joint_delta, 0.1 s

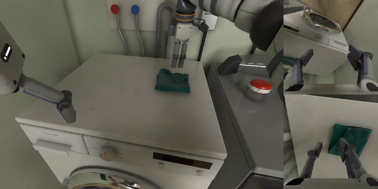R joints 137 47 66 48 -79 -93 -56, 525 -474 932, 12 -9 -99, -79 60 -14, 50. L joints 138 20 105 111 -76 -97 75, 344 6 1010, 32 -12 -94, 34 94 0, 99. Torso joints 391. Camera 130 -48 1167, 68 -44 -59, -55 -84 0

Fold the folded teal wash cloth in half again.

R519539503587480492622512 L503499502499502498500500 T499
